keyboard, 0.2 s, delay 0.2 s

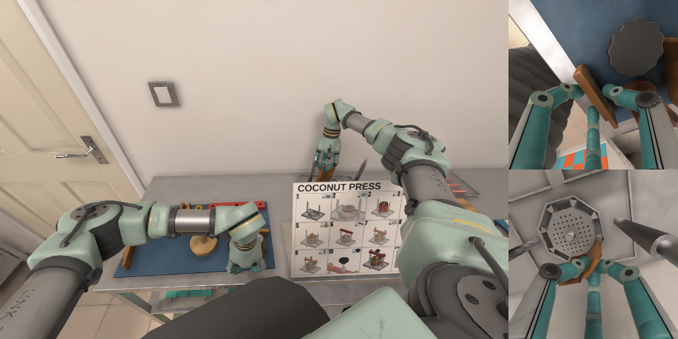R 291 518 597, 3 100 -6, -69 7 72, 3, tips 0 -13 147, 5 5 146, -7 5 145. L -24 596 233, -1 100 0, -6 0 100, 29, tips 0 23 146, 19 -11 146, -20 -11 146. Base. Head -24 41. Camera 632, 0 67 75, 100 0 0

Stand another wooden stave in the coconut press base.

R> x3 thumb 0 -11 6 index 9 8 7 middle -8 6 6 L> x7 thumb 0 -3 0 index 0 1 0 middle 2 1 0
